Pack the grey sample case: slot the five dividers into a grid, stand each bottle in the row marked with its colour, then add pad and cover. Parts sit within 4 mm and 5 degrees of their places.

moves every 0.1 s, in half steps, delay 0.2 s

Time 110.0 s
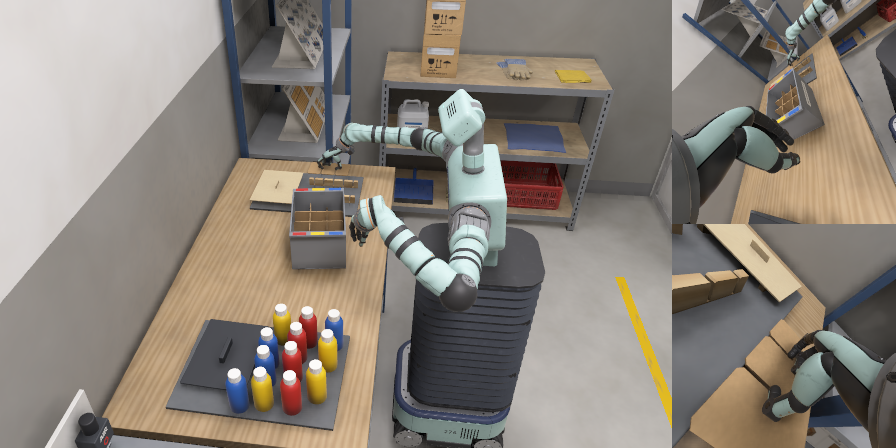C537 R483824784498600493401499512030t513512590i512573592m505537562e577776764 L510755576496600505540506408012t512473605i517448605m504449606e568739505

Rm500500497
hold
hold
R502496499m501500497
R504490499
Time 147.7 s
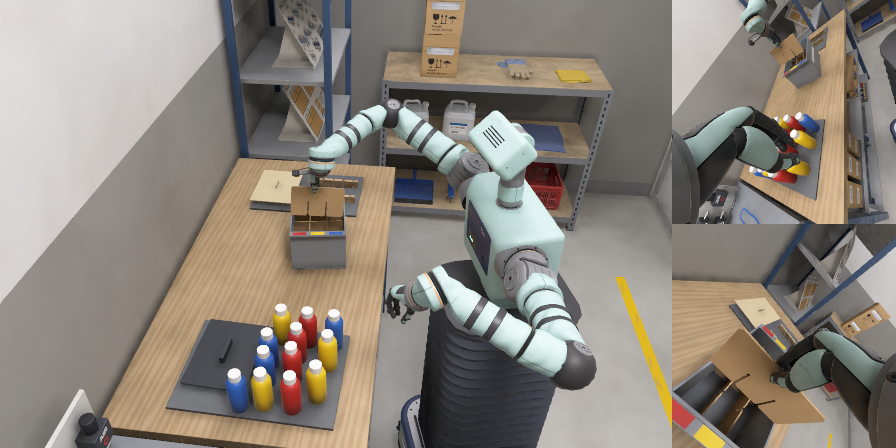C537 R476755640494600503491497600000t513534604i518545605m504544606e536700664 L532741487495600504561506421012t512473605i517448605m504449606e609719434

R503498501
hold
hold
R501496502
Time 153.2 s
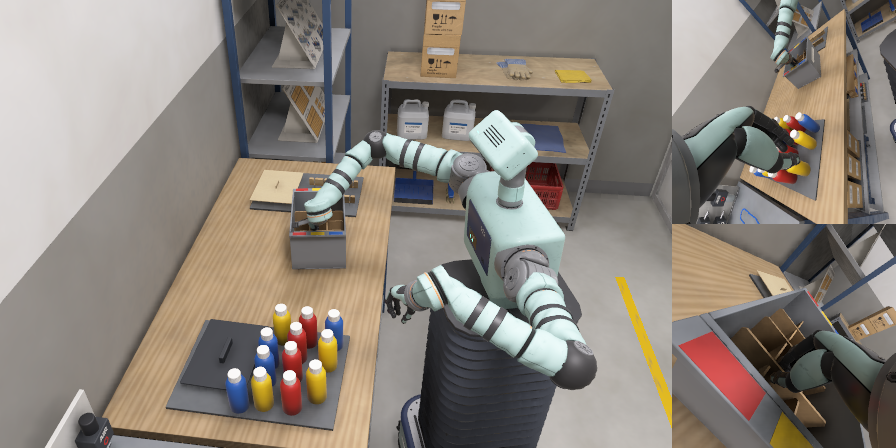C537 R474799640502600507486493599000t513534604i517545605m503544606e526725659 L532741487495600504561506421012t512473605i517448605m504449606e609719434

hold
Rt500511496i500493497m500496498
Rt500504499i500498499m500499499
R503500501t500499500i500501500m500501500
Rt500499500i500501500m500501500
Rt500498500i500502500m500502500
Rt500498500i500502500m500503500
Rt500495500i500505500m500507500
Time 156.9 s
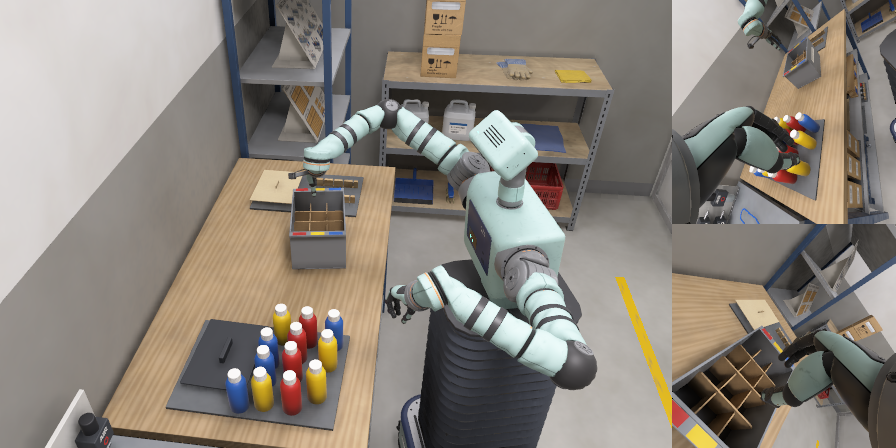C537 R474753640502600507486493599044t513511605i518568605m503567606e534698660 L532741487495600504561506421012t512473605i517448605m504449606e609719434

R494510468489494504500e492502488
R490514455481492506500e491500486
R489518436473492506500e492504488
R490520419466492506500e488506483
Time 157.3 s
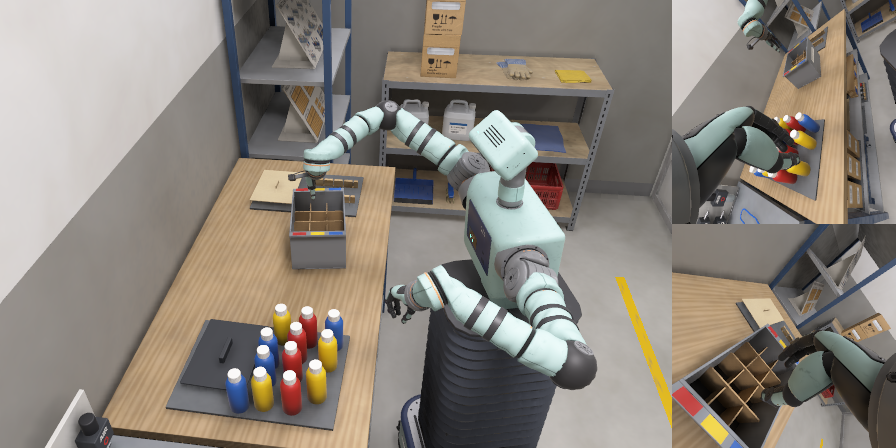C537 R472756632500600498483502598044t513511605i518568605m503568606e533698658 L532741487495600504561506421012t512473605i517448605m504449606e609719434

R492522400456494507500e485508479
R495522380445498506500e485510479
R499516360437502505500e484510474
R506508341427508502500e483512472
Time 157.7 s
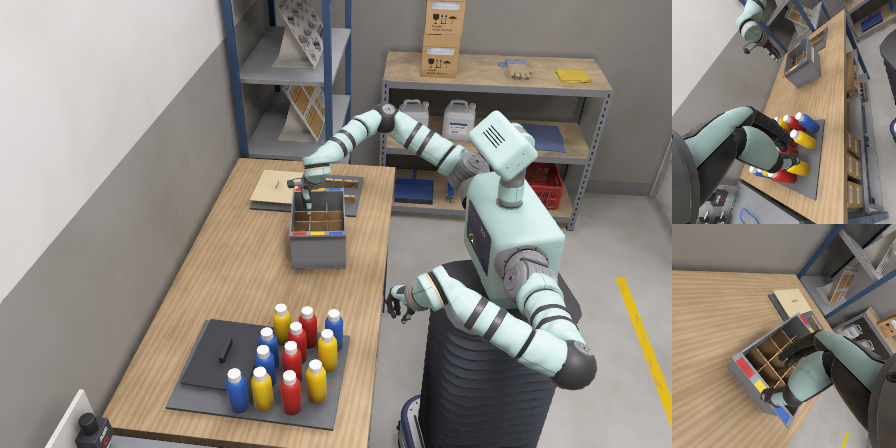C537 R470761610496594467478531593044t513511605i518568605m503568606e530700654 L532741487495600504561506421012t512473605i517448605m504449606e609719434

R512494329417518496500e483514472
R516474321409528490500e482516470
R520452320404536481500e482520468
R518432329399544470500e485520471
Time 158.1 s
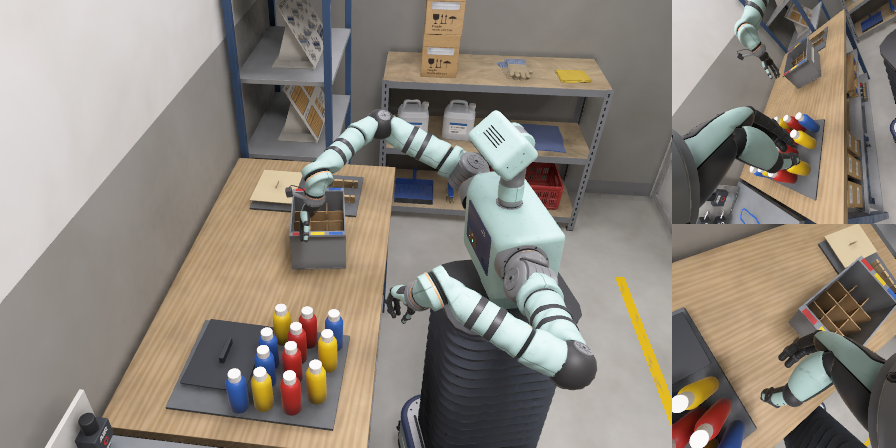C537 R471759570489561421490578562044t513511605i518568605m503568606e526702646 L532741487495600504561506421012t512473605i517448605m504449606e609719434

R511414344395554457500e484522467
R499404366396560446500e484526467
R485402391398564435500e485526465
R472410423402568426500e485530465
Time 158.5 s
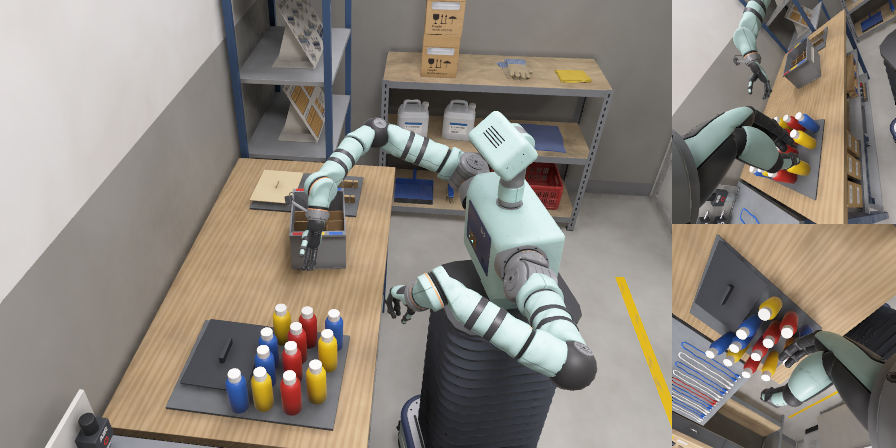C537 R472741535461500408529595488044t513511605i518568605m503568606e522705638 L532741487495600504561506421012t512473605i517448605m504449606e609719434

R459430450406572418500
R452456475410572413500
R451484496418572412500e489532464
R457514511427572412500
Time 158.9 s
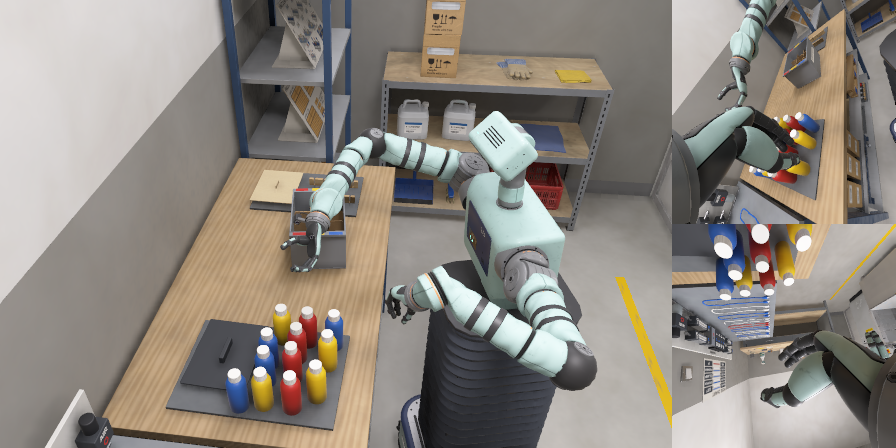C537 R463726523419484443545545423044t513511605i518568605m503568606e520710630 L532741487495600504561506421012t512473605i517448605m504449606e609719434

R469540520436572413500
R485558526446570418500e495530464
R503570529456566424500e497524463
R520576530466562431500e499518463
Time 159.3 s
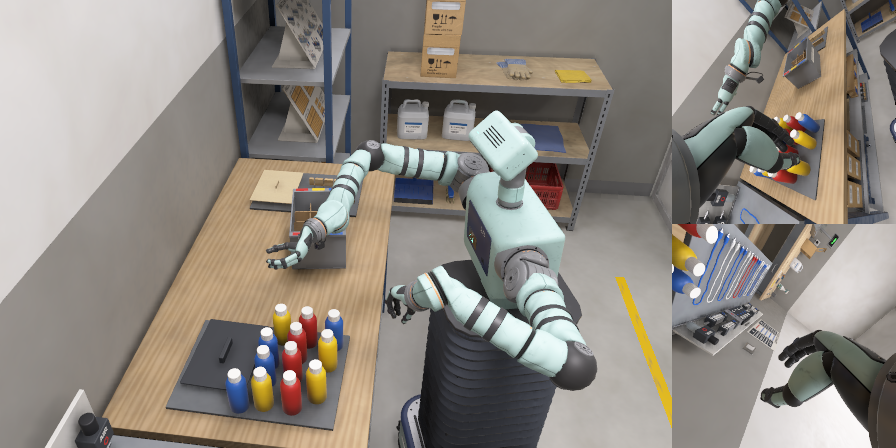C537 R453733527405529491502478402044t513511605i518568605m503568606e518716622 L532741487495600504561506421012t512473605i517448605m504449606e609719434

R532574530475560439500e501518468
R542570527483554445500e501518468
R547562523489546451500
R548548521496540459500
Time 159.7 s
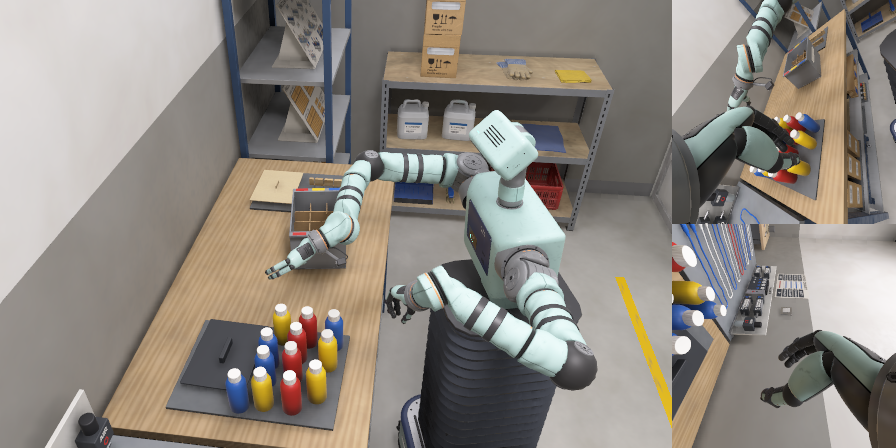C537 R460753534437575520442471424044t513511605i518568605m503568606e518721616 L532741487495600504561506421012t512473605i517448605m504449606e609719434

R545538517498534467500
R540530515500526473500
R531522513502518480500e501512483
R521512508502512487500e501514489
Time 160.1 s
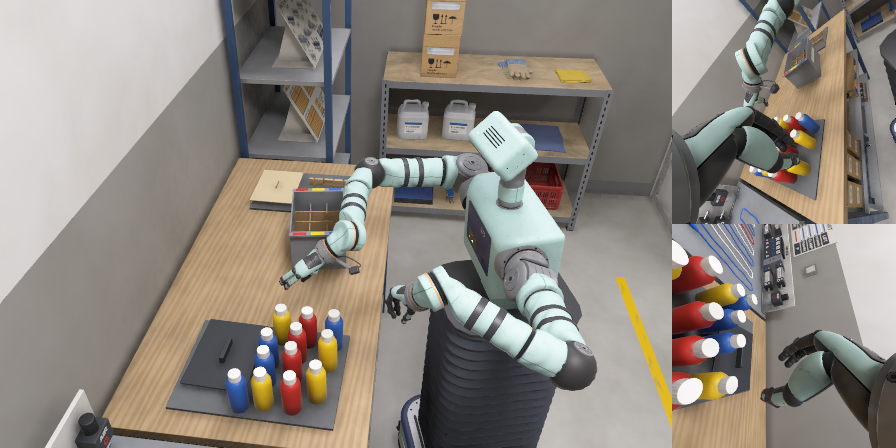C537 R469762538462588529421485441044t513511605i518568605m503568606e519722612 L532741487495600504561506421012t512473605i517448605m504449606e609719434

R513504507502508493500
hold
R503496503500500500500
hold
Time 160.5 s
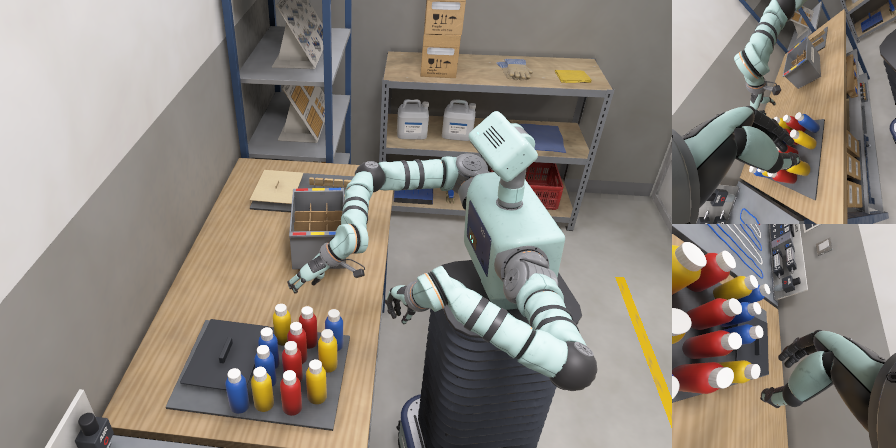C537 R473765539472590533415493448044t513511605i518568605m503568606e519724611 L532741487495600504561506421012t512473605i517448605m504449606e609719434

hold
hold
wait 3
R501512504
R501532504
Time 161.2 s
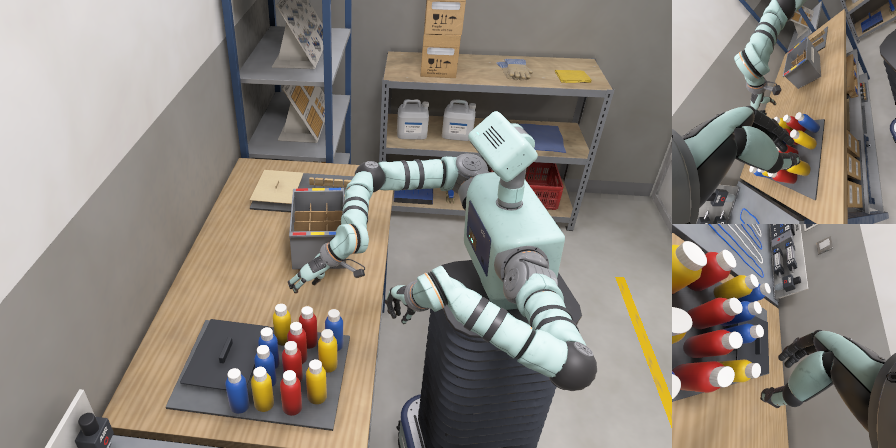C537 R473766539472590533415493447044t513511605i518568605m503568606e519724611 L532741487495600504561506421012t512473605i517448605m504449606e609719434

R501554502
R503566501
R503558503
R503538503
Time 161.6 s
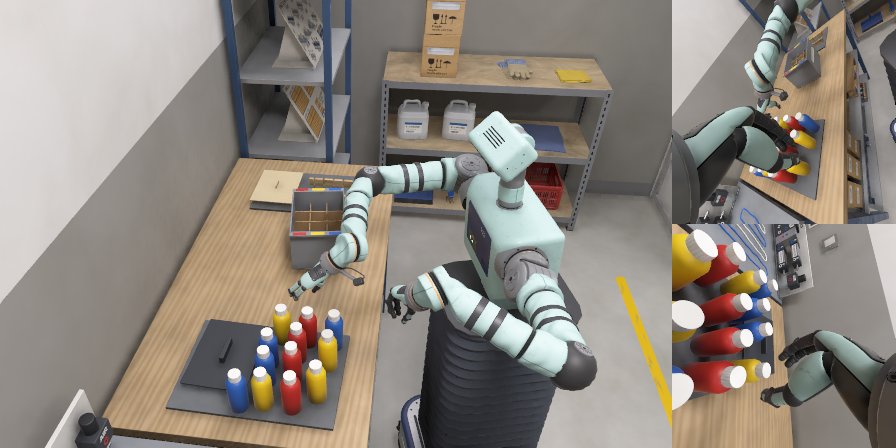C537 R473777539472590533415493448044t513511605i518568605m503568606e518730611 L532741487495600504561506421012t512473605i517448605m504449606e609719434

R503518501
hold
hold
hold
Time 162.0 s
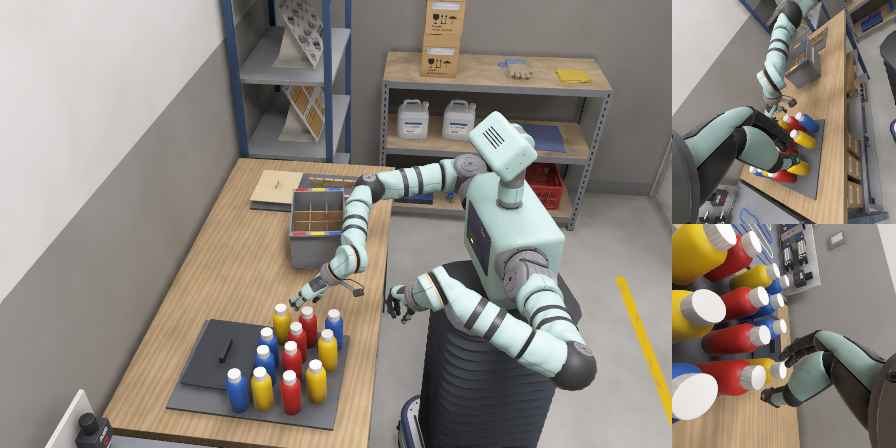C537 R473782539472590533415493447044t513511605i518568605m503568606e518734610 L532741487495600504561506421012t512473605i517448605m504449606e609719434

R502506506500494500500
R502518506498490501500
R503526503498492501500
R503530503
R503530503
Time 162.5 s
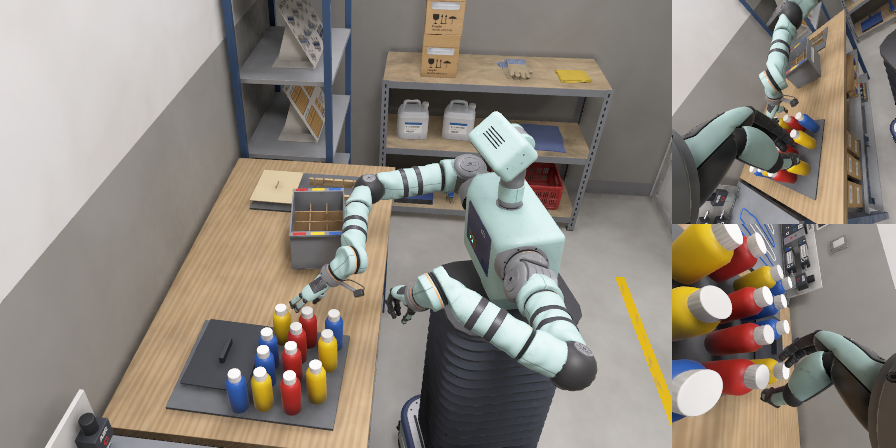C537 R473785539471590531418493444044t513511605i518568605m503568606e518736612 L532741487495600504561506421012t512473605i517448605m504449606e609719434

R503526501
R503516501
hold
hold
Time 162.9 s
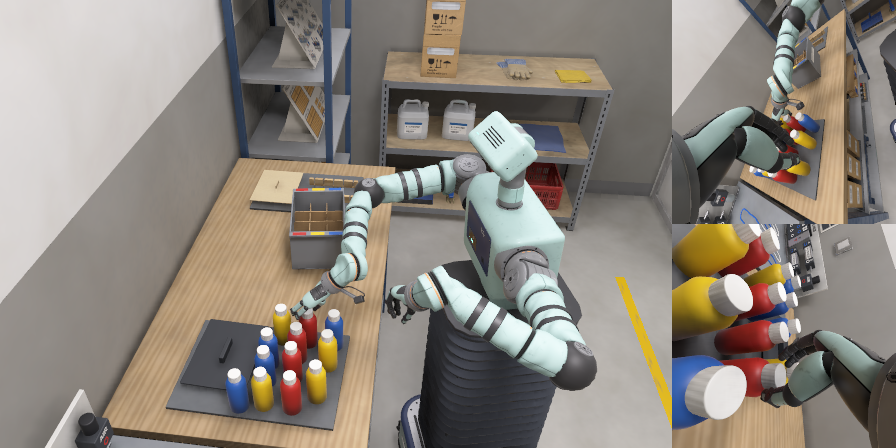C537 R473792539471590531418493443044t513511605i518568605m503568606e519740612 L532741487495600504561506421012t512473605i517448605m504449606e609719434

Rt500504500i500497500m500497500
Rt500506500i500495500m500494500
Rt500506500
Rt500505500i500495500m500494500
Rt500499500i500495500m500494500
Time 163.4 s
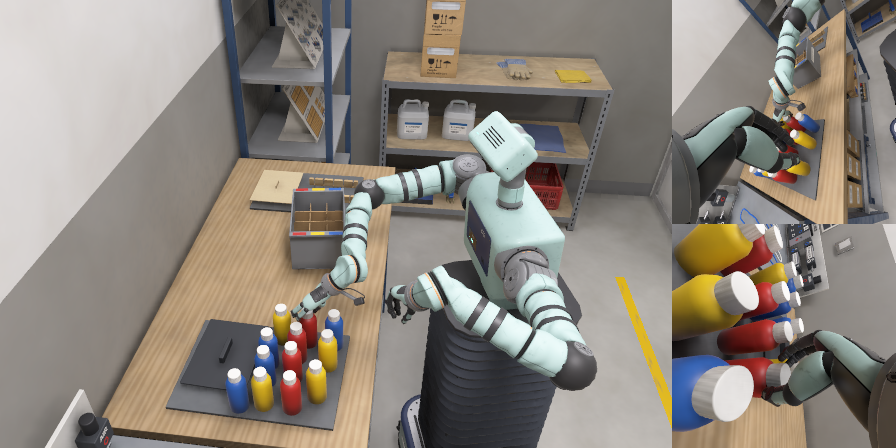C537 R473792539470590531418493443037t513515605i518565605m503564606e519740612 L532741487495600504561506421012t512473605i517448605m504449606e609719434

Ri500495500m500494500
Ri500496500m500494500
Ri500495500m500494500
Ri500496500m500494500
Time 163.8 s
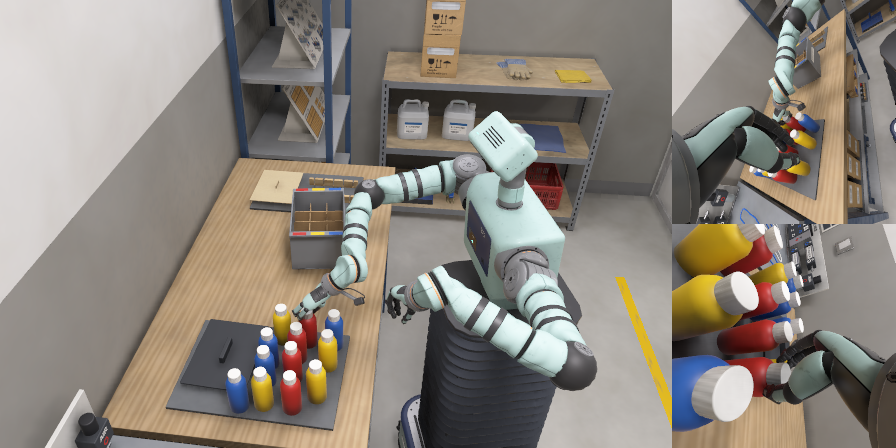C537 R473792539470590531418493443030t513514605i518558605m503556606e519740612 L532741487495600504561506421012t512473605i517448605m504449606e609719434

Ri500495500m500499499
Ri500495500
Rt500503500i499500500m500498499
Rt500510499i499497499m500495499
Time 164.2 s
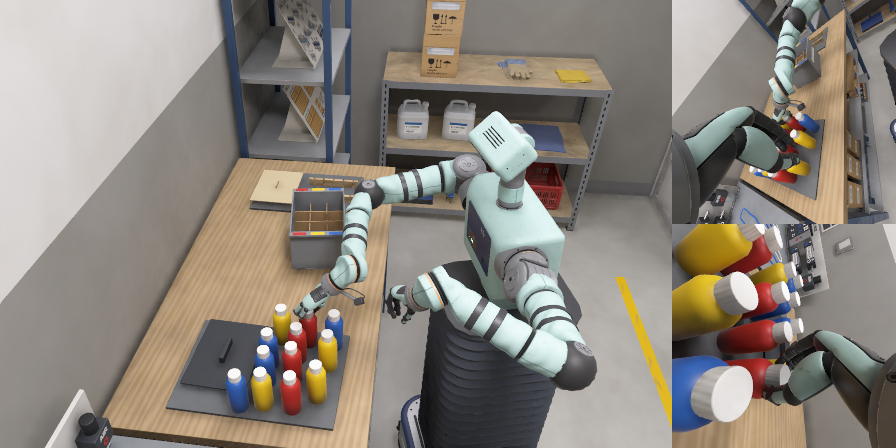C537 R473792539470590531418493443028t513513605i518554606m503553605e519740612 L532741487495600504561506421012t512473605i517448605m504449606e609719434

Rt501516497i499493497m500494498
Rt501519496i500489496m501493497
hold
Rt501518496m501492497
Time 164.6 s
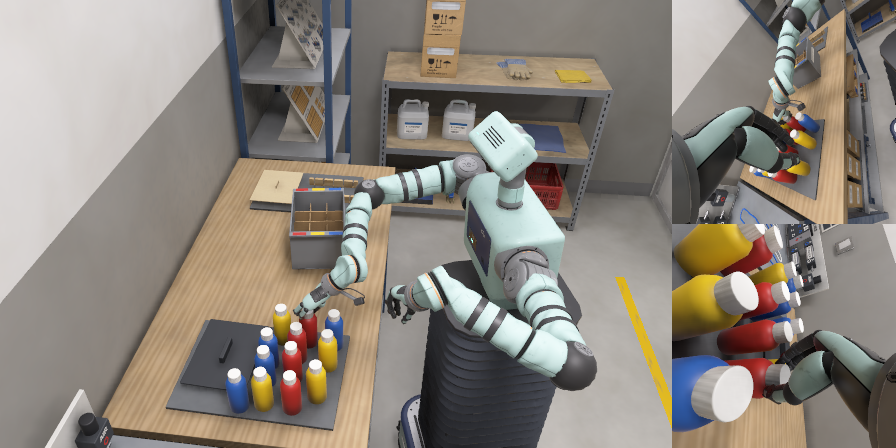C537 R473792539471590531418493443024t513516605i518554605m503552605e519740612 L532741487495600504561506421012t512473605i517448605m504449606e609719434

hold
hold
R501478504
R501458504e498472501
R503438501
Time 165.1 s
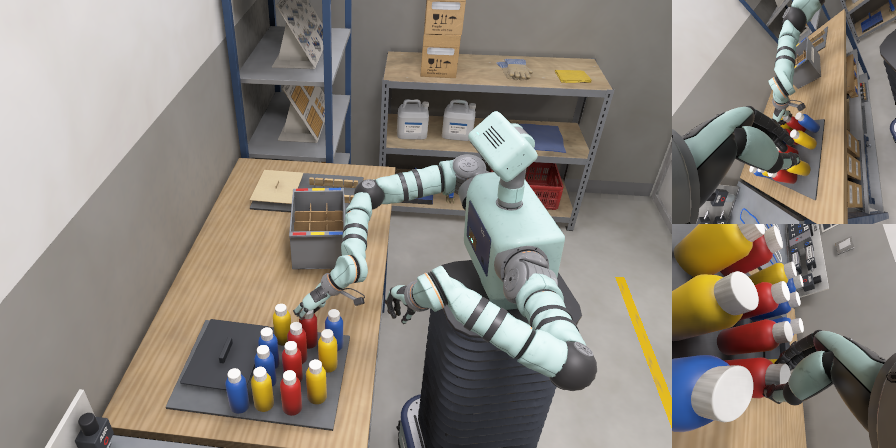C537 R473792539471590531418493443024t513516605i518553605m504552605e518739612 L532741487495600504561506421012t512473605i517448605m504449606e609719434

R503420501
R503404503
R504394505
R502392514500498500500
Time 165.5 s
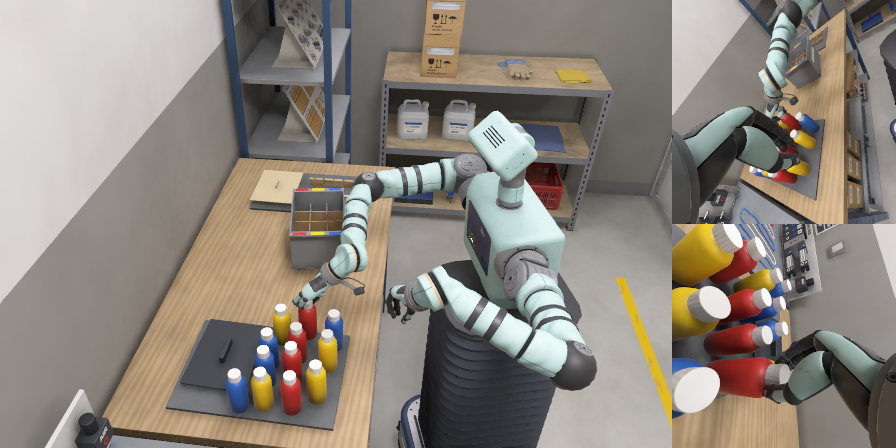C537 R473775539470590531418492443024t513515605i518553605m504552605e518730613 L532741487495600504561506421012t512473605i517448605m504449606e609719434

R501396529502496499500
R499414557502494499500
R496438583500492500500
R495464600500490500500
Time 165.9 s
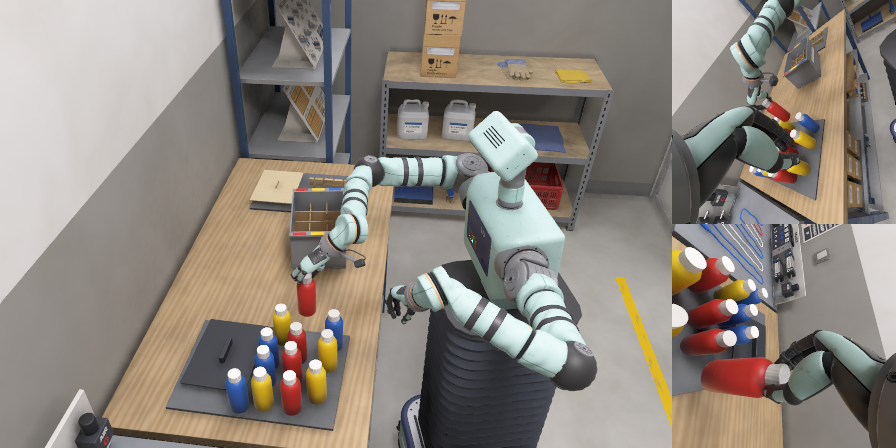C537 R473754546469590530420493440024t513515605i518553605m504552605e518719620 L532741487495600504561506421012t512473605i517448605m504449606e609719434

R494484609502488499500e510494601
R494494611504488501500e518504605
R496498608503488501500e526510605
R496500608502488499500e533512601
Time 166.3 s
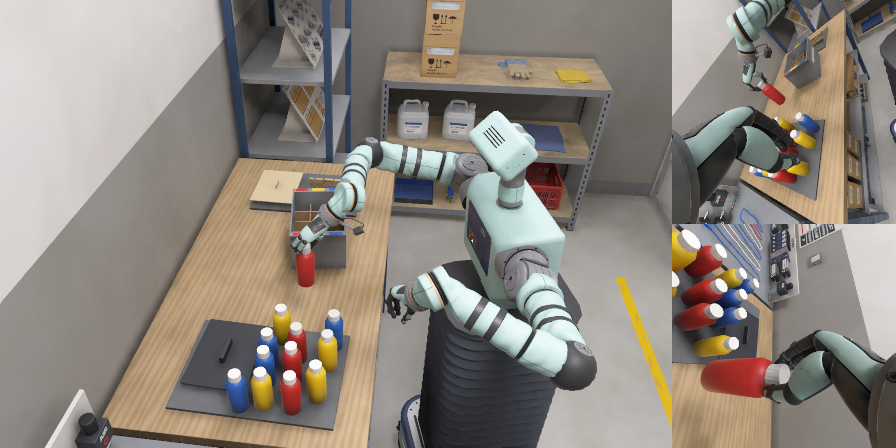C537 R471749568466590528426493433024t513515605i518553605m504552605e521717643 L532741487495600504561506421012t512473605i517448605m504449606e609719434

R494498609502488499500
R494500611502488499500
R496498610502488499500
R496498608503488501500
